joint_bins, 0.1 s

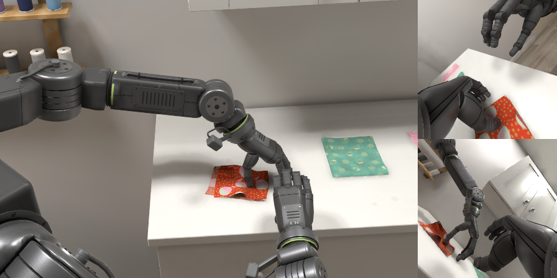R joints 24 51 -45 101 -153 -15 -161, 564 -144 921, 69 54 -49, 30 40 86, 44, tips 12 11 104, 18 68 105, 3 68 105, -11 68 102, -24 69 92. L joints 78 9 -92 55 95 -45 -14, 621 -58 863, -7 -4 -100, -56 83 0, 44, tips 12 -11 105, 18 -68 105, 3 -68 105, -11 -68 102, -23 -70 92. Torso joints 698. Camera -63 -586 1606, 57 57 -59, 68 -73 -4

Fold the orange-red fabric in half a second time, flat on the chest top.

128 128 128 128 128 128 128 140 128 128 128 128 128 128 128 128 128 128 128 128 128 128 128 128 129 128 129 128 128 129 132 128 126 128 128 130 128 128 130 128 128 130 128 128 130 128 128
